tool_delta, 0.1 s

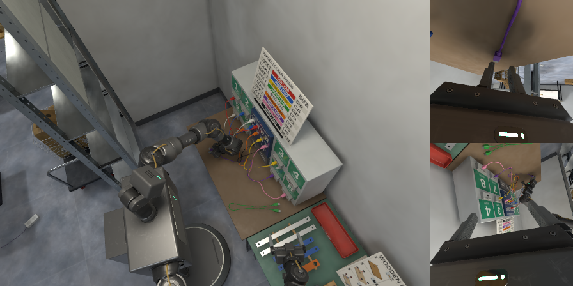R 180 1244 222, -3 57 82, -100 0 -4, 110. L -178 1599 860, -55 76 36, -54 0 -84, 30. Base. Camera 1643, -9 86 49, 100 10 0

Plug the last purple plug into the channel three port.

R500500500 L499493503505498506500 B500500500
